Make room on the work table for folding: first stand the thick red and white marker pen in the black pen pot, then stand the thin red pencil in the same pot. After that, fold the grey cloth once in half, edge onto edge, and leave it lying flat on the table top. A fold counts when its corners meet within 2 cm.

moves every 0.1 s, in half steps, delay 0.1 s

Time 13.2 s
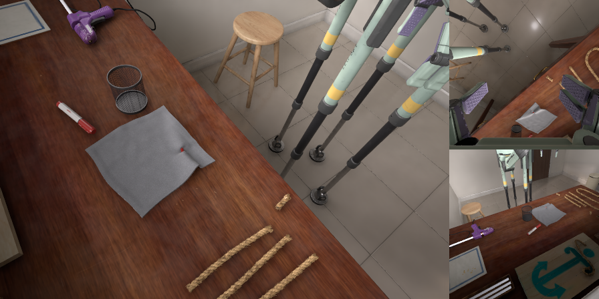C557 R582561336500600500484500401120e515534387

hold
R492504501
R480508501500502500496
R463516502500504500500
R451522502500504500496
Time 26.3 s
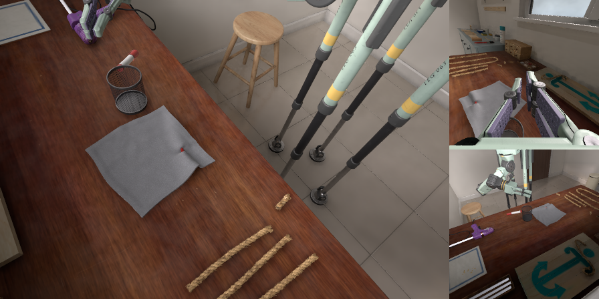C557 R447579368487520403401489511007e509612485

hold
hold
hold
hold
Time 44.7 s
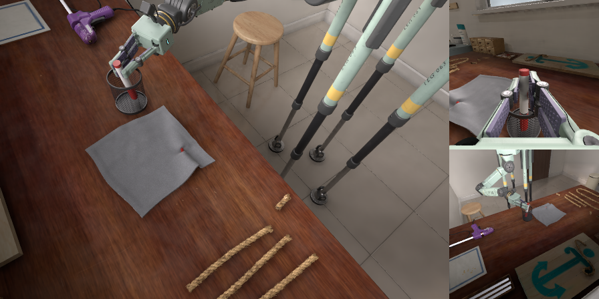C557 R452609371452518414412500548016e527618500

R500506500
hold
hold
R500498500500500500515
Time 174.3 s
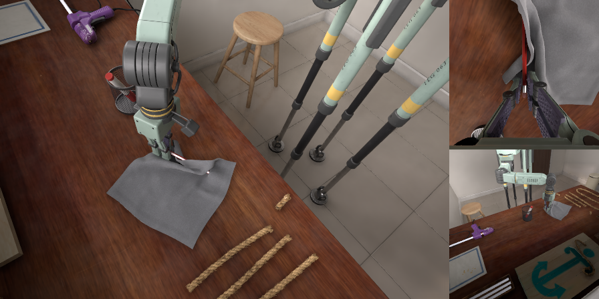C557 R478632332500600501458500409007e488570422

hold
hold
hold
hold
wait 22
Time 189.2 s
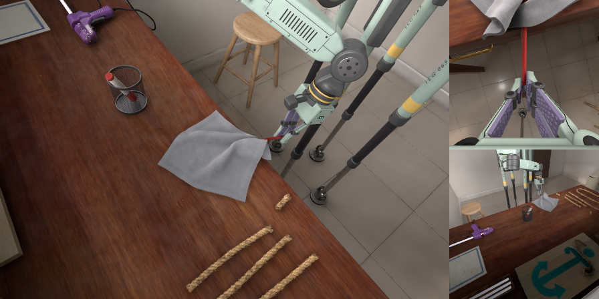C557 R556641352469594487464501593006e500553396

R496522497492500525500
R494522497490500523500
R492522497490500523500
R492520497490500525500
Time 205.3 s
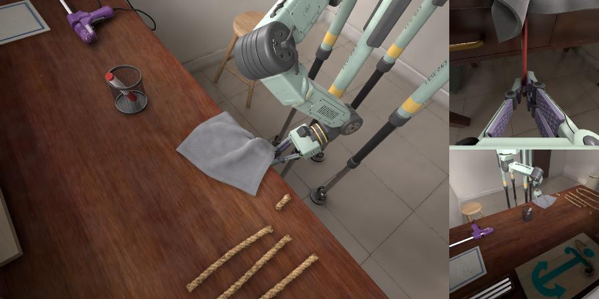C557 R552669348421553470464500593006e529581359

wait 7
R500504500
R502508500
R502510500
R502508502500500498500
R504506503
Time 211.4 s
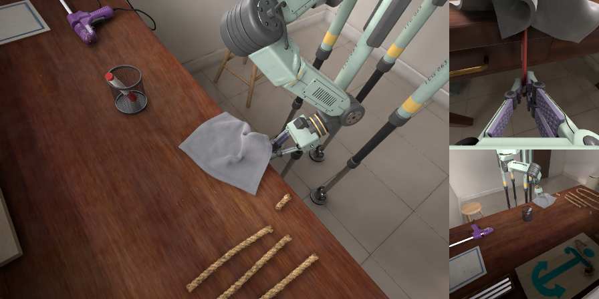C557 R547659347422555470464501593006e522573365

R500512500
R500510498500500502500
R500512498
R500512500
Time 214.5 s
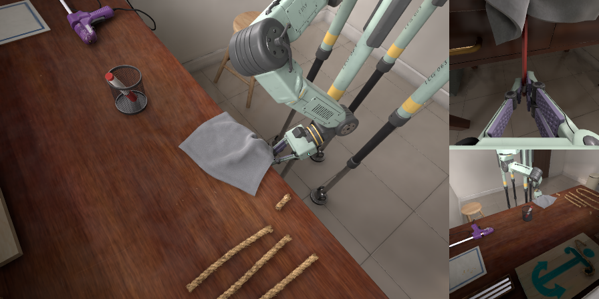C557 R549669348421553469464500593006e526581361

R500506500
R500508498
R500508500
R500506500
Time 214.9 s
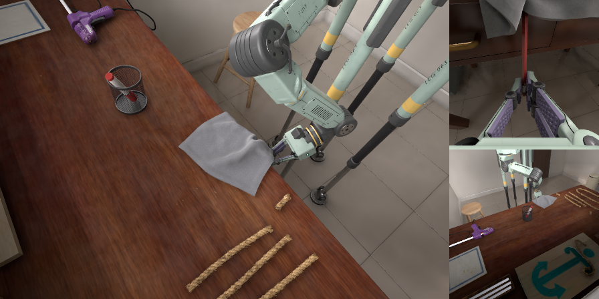C557 R549671348421553469464500593006e527582361

R500506500
R502506500
R502506500503500496500
R502504500
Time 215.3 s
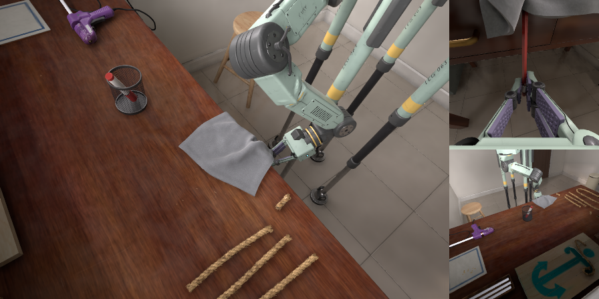C557 R549672348421554470464500593006e527583361

R500504500
hold
R500502500
hold
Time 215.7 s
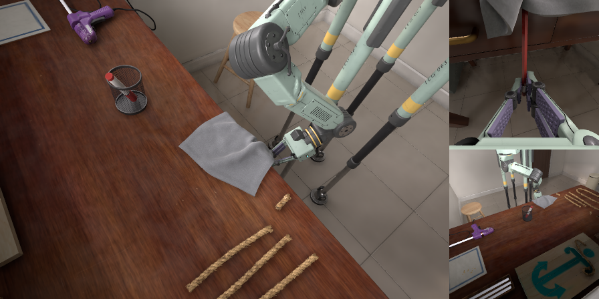C557 R549672348422554470464500593006e527583361

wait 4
R500502500
R502504500
R504506501
R504506501
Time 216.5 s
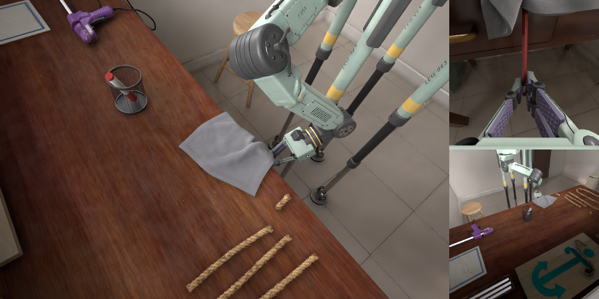C557 R550673348422554470464500593006e527584361

R504506501
R502506502
R502504502500500498500
R502504500
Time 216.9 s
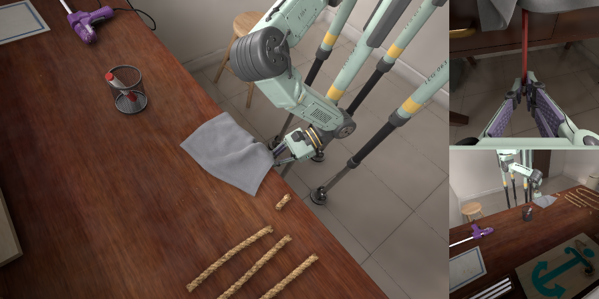C557 R550674348422555470464500593006e527585361

R502506500
R502506500
R502506500
R502506500
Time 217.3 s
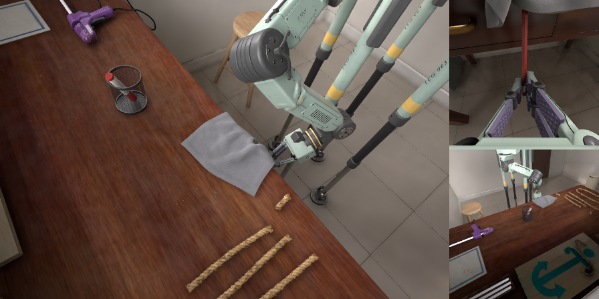C557 R551676348422555470464500593006e528586361

R502504502
hold
hold
hold
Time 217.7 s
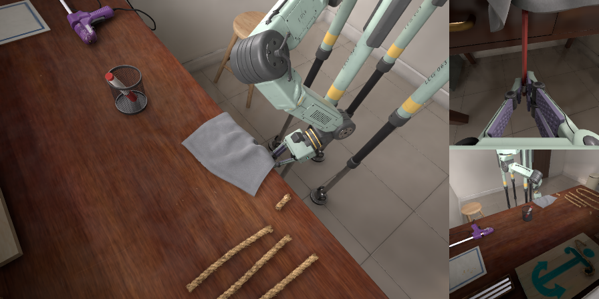C557 R551676349422555470464500593006e528586361

hold
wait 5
R502504500
R502506500
R502506500
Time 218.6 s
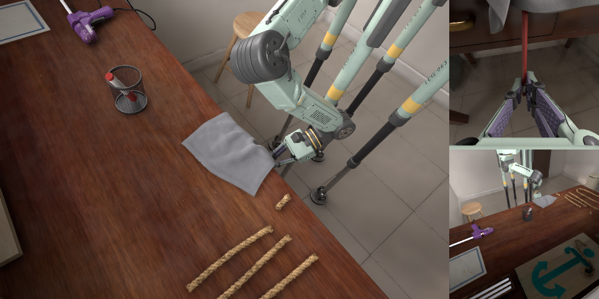C557 R551677349422555470464500593006e528587361

R502506500
R504506501
R504506501
R502506500
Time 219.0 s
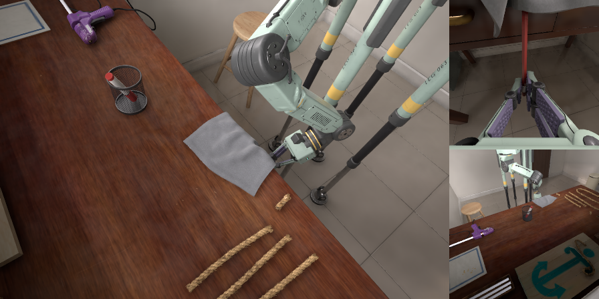C557 R552678349422555470464500593006e529588360

R502506500
hold
hold
hold
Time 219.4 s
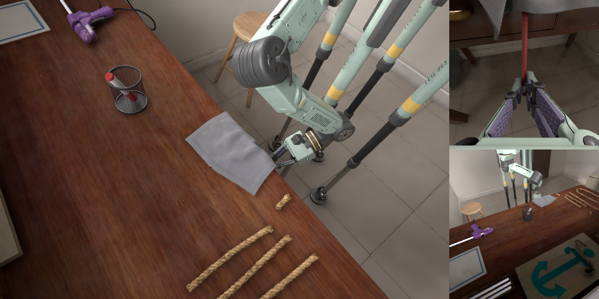C557 R552679349422555470464500593006e529589360

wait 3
R500498502
R502494502
R502492500500500498500
R502488500
R502486500e500488498
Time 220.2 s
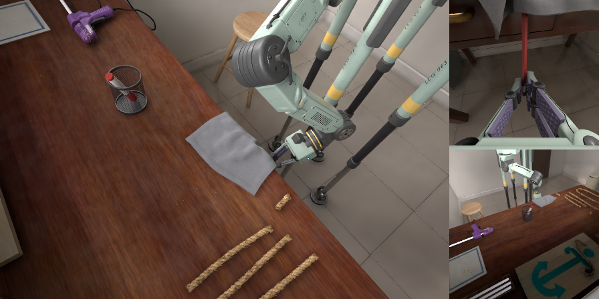C557 R552677349423556470464500593006e528588361

R502484500
R502484500
R502482500
R502482500500500498500
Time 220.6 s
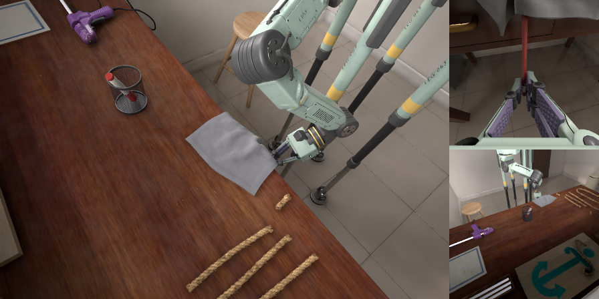C557 R553674349423556470464500593006e528585360

R500484500
R500486500500500498500
R500484500501500496500
R500482500
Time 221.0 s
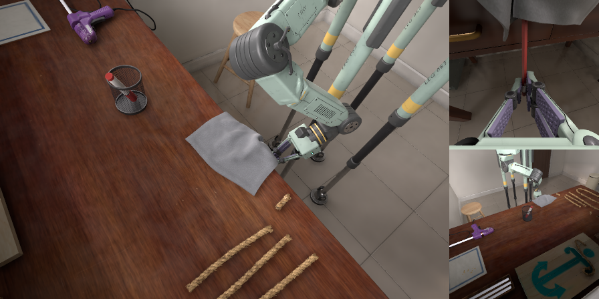C557 R553670349424558470464500593006e526582362

R500484498500500498500
R502484498502500498500
R502484500503500496500
R500484500501500496500
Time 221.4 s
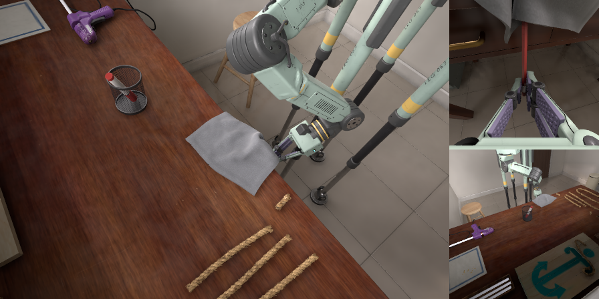C557 R553667349425560471464500593006e524579363

R498484498501500496500
R500484498503502496500
R500484498503500496500e493476505
R500484498501500496500
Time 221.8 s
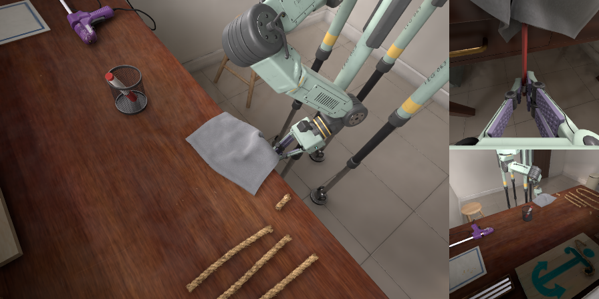C557 R553663349427563472464500593006e522575364

R498484498501500496500
R498484498503500494500
R498484498
R498486498501500496500
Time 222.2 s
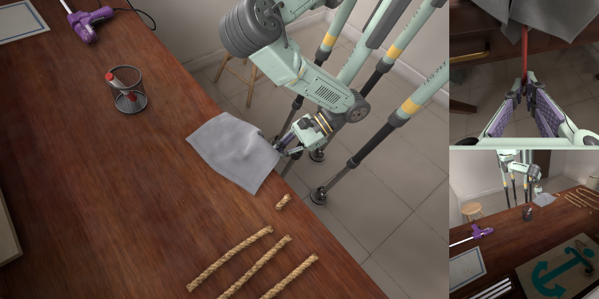C557 R553659348430565472464500593006e520571367

R498488498501500496500
R498490498
R498494498502500498500
hold
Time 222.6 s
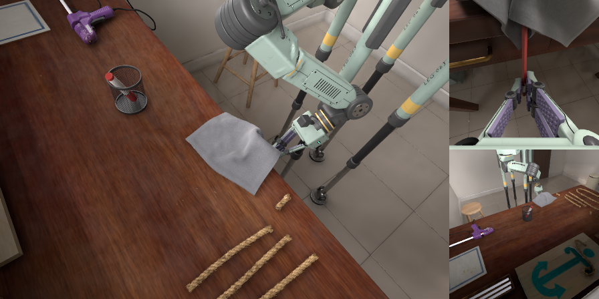C557 R553657348431567473464501593006e518569368

hold
hold
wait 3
R500492500500500498500
R498486498501500496500
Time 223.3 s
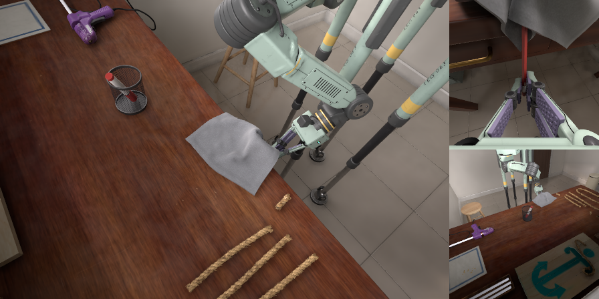C557 R553657348431568473464500593006e517568369

R494478497501500494500
R492472497503500494500
R492464497503500492500
R493460495504498490500
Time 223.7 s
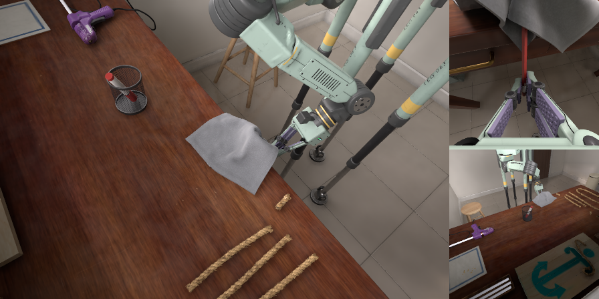C557 R552652347434571474464500593006e513562374

R491460495504498488500
R489460494504500488500
R489460494504500490500e477460543
R489460494504498490500
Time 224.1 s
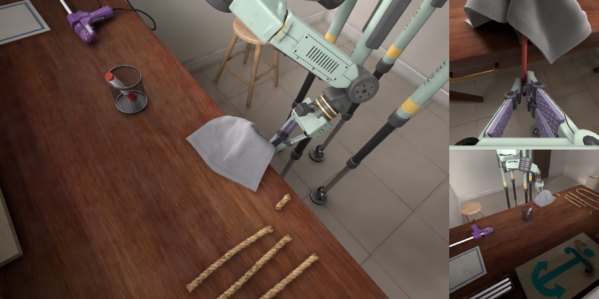C557 R550643346441577476463501593006e507554384

R487458494506498489500
R487458494506496489500
R487458494506496489500
R487458494506496489500e472498550
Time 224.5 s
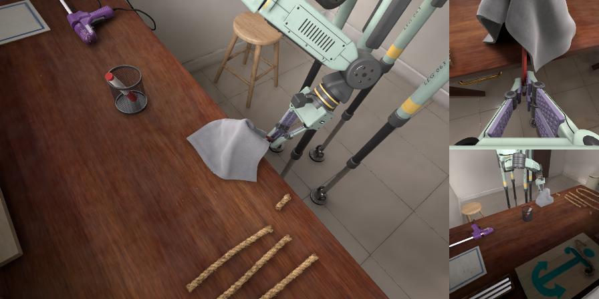C557 R547633345448582478461500592006e503548395

R485458494504496488500e468516550
R485460494504498488500
R485460494506498489500
R485460494506496489500
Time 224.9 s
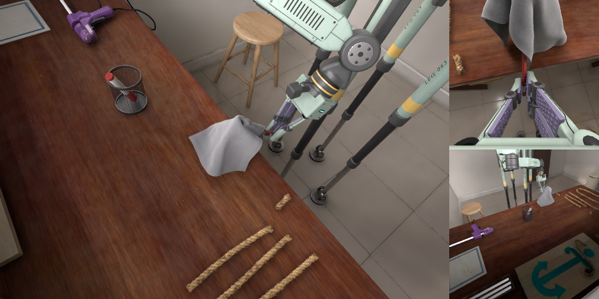C557 R544624344457588480459500591006e497549405

R483460493506496489500
R483462495506496489500
R483464493504496488500
R483464493504496488500
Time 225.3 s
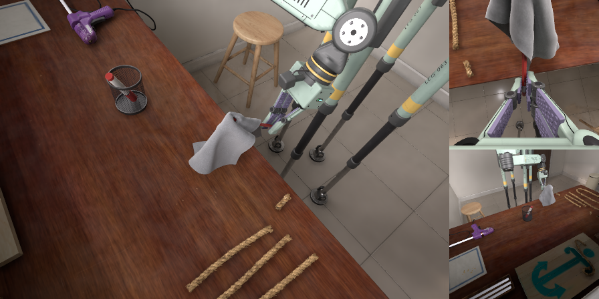C557 R540615342465592483456500590006e495548414

R481464495505496491500e492508525
R479466495505494491500
R477468492505494491500
R475466492505494493500
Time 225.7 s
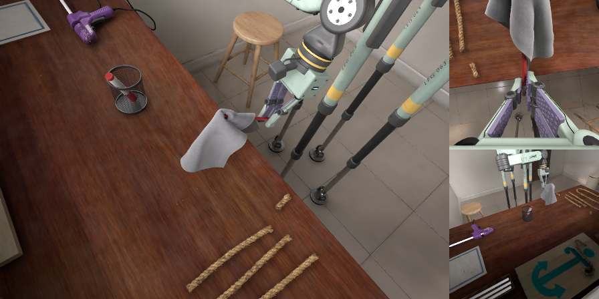C557 R536608341474595485453501588006e493549419

R473466492505492493500
R473468492505492493500
R471468489505494493500
R467466489505494493500
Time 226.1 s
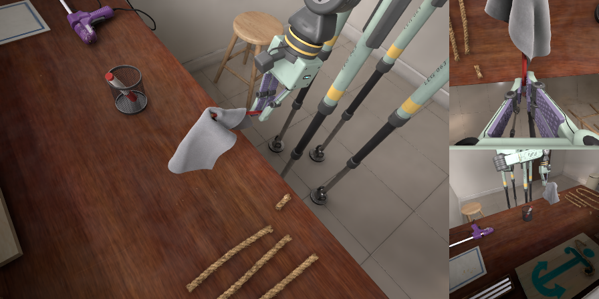C557 R530600339480597488448500585006e493549422

R467468493505494493500e502486510
R467470493505494493500
R467472491505492493500
R465474489505492491500
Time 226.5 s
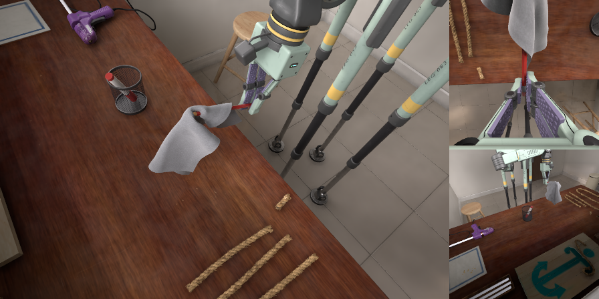C557 R523594337487599491444500583006e493548423

R463474490505494493500
R465476491505494493500
R467480491505492493500
R465484491505492493500
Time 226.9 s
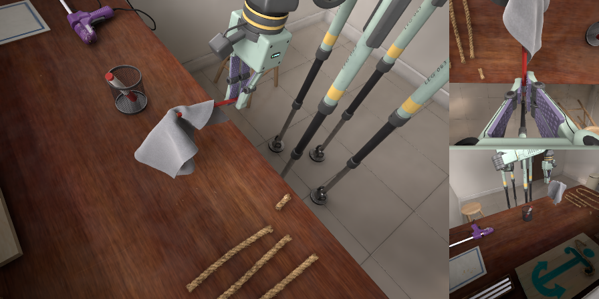C557 R515588335494600495439500580006e493548422

R463486490505494495500
R463486488505494497500
R463486488505492497500
R463486490503492496500
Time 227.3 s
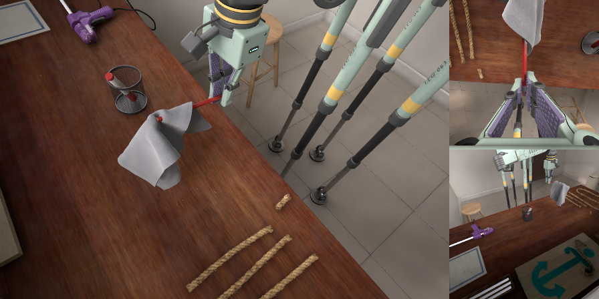C557 R507585333499600499435500576006e493548419

R461488492503492496500
R459488490505492497500
R459490488504494499500
R459490490502494498500
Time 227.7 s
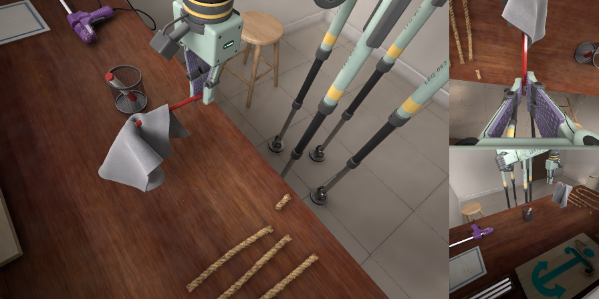C557 R498582330502600502431500572006e494548415

R457490489503492496500
R457492489505492497500e510490477
R461496490504494499500
R467496491502494498500
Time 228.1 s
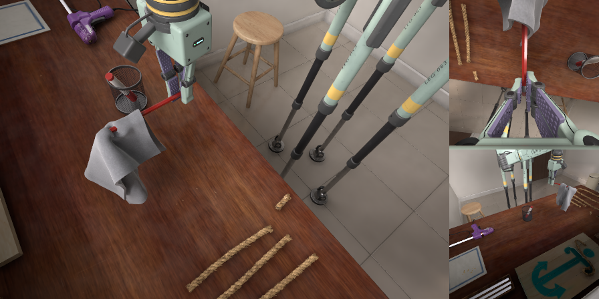C557 R489580328505600505427500568006e496547410

R473498494
R483500495500498500500
R490500498
hold
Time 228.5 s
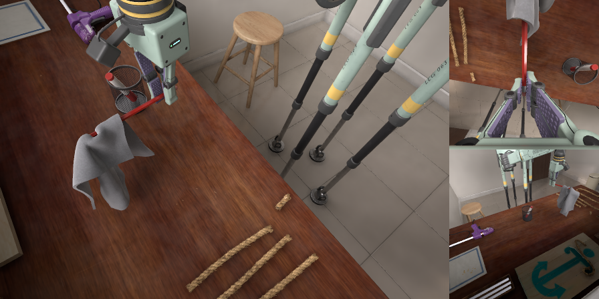C557 R484580327506600506425501566006e497547408

R500500500500500500500
hold
hold
hold
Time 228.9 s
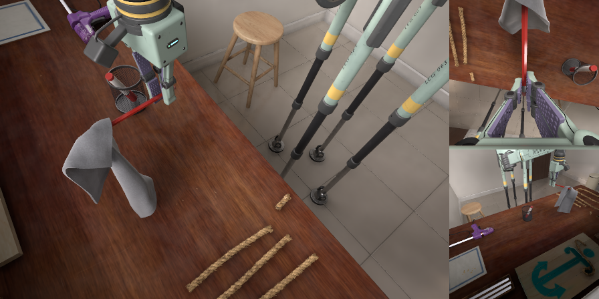C557 R484580327506600506425501566006e497547407

hold
hold
hold
hold
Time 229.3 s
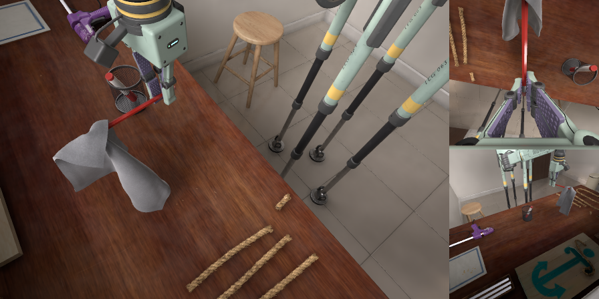C557 R484580327506600506425500566006e497547407

hold
hold
hold
hold
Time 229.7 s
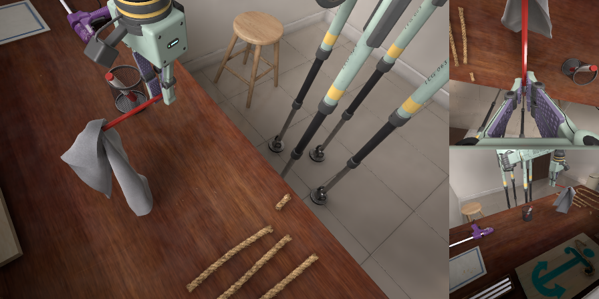C557 R484580327506600506425500566006e497547407

hold
hold
hold
hold
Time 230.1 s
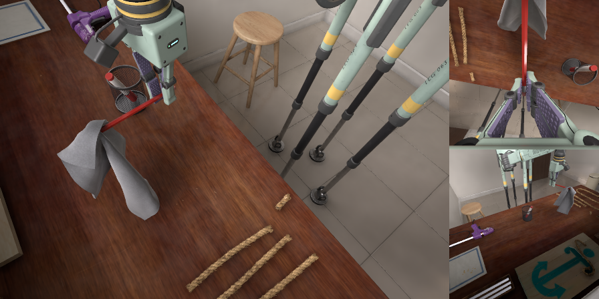C557 R484580327506600506425500566006e497547407

hold
hold
hold
hold
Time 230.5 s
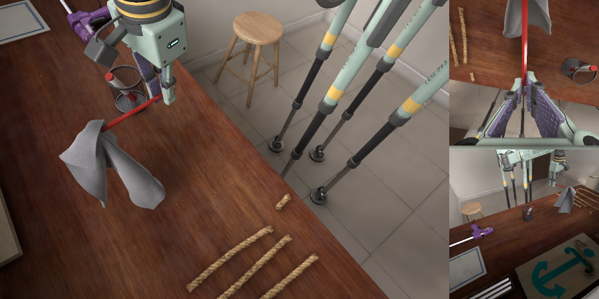C557 R484580327506600506425501566006e497547407

hold
hold
hold
hold
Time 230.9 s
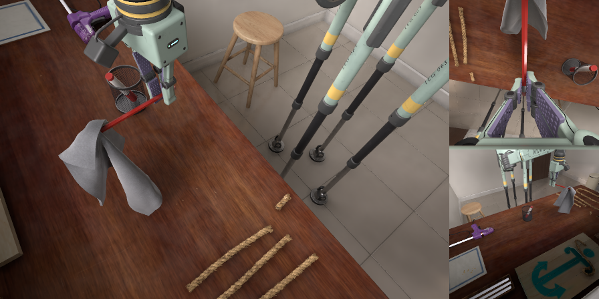C557 R484580327506600506425501566006e497547407

hold
hold
hold
R492500497500498500500
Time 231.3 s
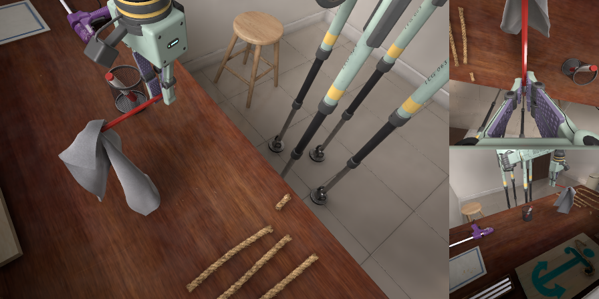C557 R484580327506600506425501566006e497547407

R485502494
R477504490502496498500
R475508490502496498500
R483514495502494500500
